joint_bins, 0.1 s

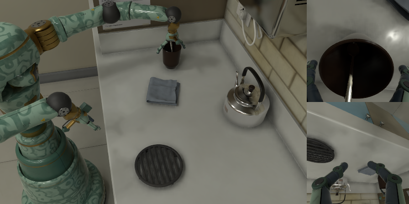R joints 109 36 -97 104 104 -59 -95, 419 0 140, 15 47 -87, -95 31 0, 28, tips 0 -20 97, 0 19 97. L joints 106 68 -105 47 -84 90 -151, 394 525 85, 0 1 -100, -64 -77 -1, 83, tips 0 62 89, 0 -60 90. Torso joints 372. Camera 899 -394 868, -37 57 -73, 84 54 0

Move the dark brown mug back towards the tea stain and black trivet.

128 128 128 128 128 128 128 86 128 128 128 128 128 128 128 128 128 127 128 128 128 255 128 128 128 128 128 128 128
